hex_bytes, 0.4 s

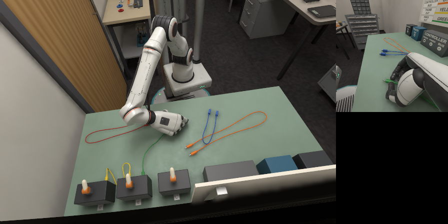R -15 747 467, 24 82 52, 91 0 -42, 0, tips 24 51 155, 26 79 158, 9 62 105, -14 57 94, -31 55 85. Base. Camera 748, -8 82 56, 100 9 0

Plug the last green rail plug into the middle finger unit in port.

7F97FC810800800800FF380D83F7D980C7C97D58027F67BA8017FF7CE80980D7CB800800800
